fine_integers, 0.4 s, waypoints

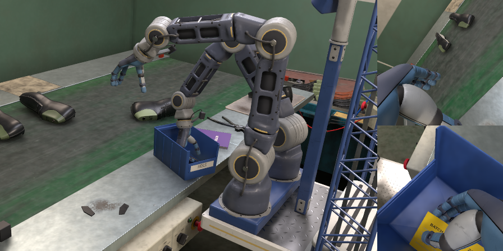R 525 -106 54, -54 -35 -76, 20 83 -52, 23, tips 13 21 104, 17 58 105, 3 56 105, -10 54 103. L 604 208 390, 0 0 -100, -100 0 0, 81, tips 13 10 103, 18 -89 104, 3 -89 105, -11 -90 102. Camera -235 1283 854, 46 -80 -39, -84 -53 9
52470,-10633,5376,-4611,-25136,6336,2318,1255,2124,10413,1749,5846,10516,321,5559,10537,-1049,5434,10265,60351,20793,39007,22215,-22196,-26,8060,1259,1028,10332,1776,-8899,10427,337,-8948,10526,-1057,-9013,10209

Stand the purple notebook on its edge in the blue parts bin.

52589,-10280,6542,-4613,-25137,6337,2208,1265,2208,10435,1747,5696,10489,325,5664,10547,-1036,5717,10195,60353,20788,39005,22220,-22201,-14,8060,1259,1028,10332,1776,-8899,10427,337,-8948,10526,-1057,-9013,10209
